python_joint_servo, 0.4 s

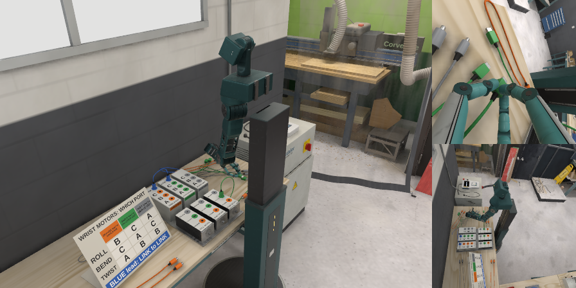R joints 30 13 66 -46 -82 -168, 238 -265 68, -81 -13 -58, -43 81 41, 11, tips 0 -19 151, -1 -1 149, -17 10 151. Torso joints 826. Base. Camera -777 1187 1252, 56 -68 -48, -78 -63 -2
arm.servo_j([0.516, 0.223, 1.154, -0.799, -1.427, -2.928])
arm.gripper.move(0.011)
arm.move_thumb(0.000, -0.019, 0.151)
arm.move_index(-0.001, -0.001, 0.149)
arm.move_middle(-0.017, 0.010, 0.151)
torso.move(0.826)
base.move(0.000, 0.000, 0.000)

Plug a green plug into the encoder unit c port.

arm.servo_j([0.516, 0.222, 1.155, -0.799, -1.427, -2.928])
arm.gripper.move(0.000)
arm.move_thumb(0.000, -0.006, 0.145)
arm.move_index(-0.008, -0.005, 0.144)
arm.move_middle(-0.001, -0.003, 0.141)
base.move(-0.006, 0.000, 0.000)
